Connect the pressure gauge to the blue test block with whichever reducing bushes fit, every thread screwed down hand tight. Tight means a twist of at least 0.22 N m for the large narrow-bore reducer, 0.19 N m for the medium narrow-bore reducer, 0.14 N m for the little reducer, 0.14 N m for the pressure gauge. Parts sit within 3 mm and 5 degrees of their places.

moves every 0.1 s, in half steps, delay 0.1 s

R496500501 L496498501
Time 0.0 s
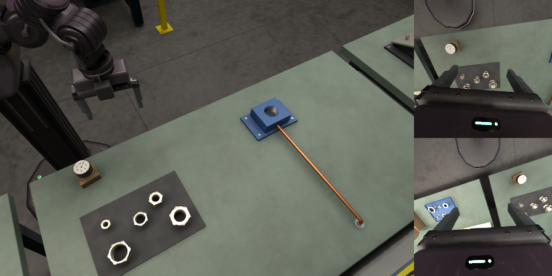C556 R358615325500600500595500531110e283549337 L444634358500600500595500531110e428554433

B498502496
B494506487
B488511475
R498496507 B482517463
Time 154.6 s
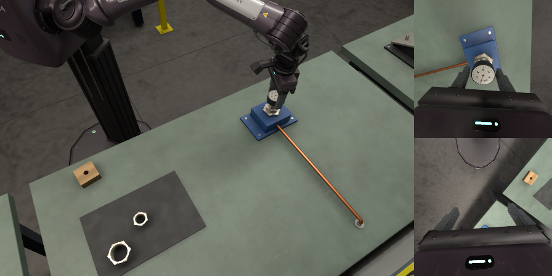C556 R340615367500600500594500466110e288549422 L554671400500600500482500598058e484587428

hold
L497498503500500500460
L497500503500500500460
L499500503498500501460
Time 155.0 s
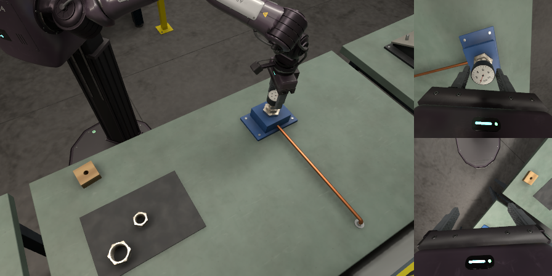C556 R340615367500600500594500466110e288549422 L553671401500600500482500598058e484587428

L499498503497500499460
L499498503499500498490
L499498503500500500490
L499498503500524500490
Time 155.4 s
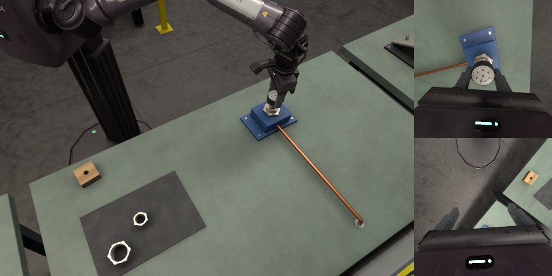C556 R340615367500600500594500466110e288549422 L553672401500600500482500598048e484587428

L499498503497566499500
L499498503498594501500
L499498503500602500500
L499498503500604500500
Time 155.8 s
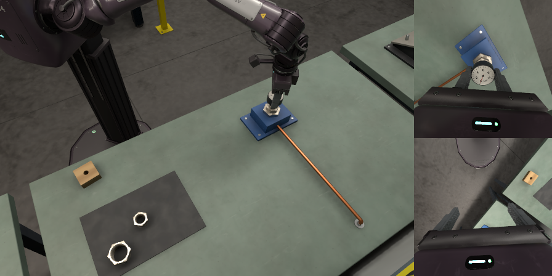C556 R340615367500600500594500466110e288549422 L553672401500600500525500597048e483584427

L499498503498604501500
L499498503498604501500e488472481
L499498503500604500500
L497498503500604500500
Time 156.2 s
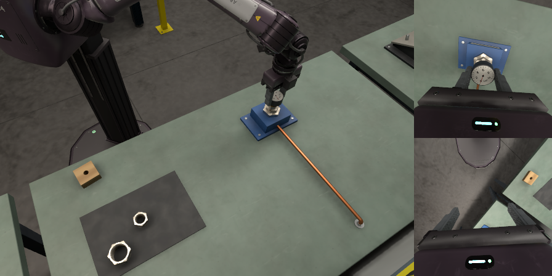C556 R340615367500600500594500466110e288549422 L553672401500600500582500557048e481578425

L497498503500604500500
L497498503501602502500
L497498503501602502500
L497498503500604500500
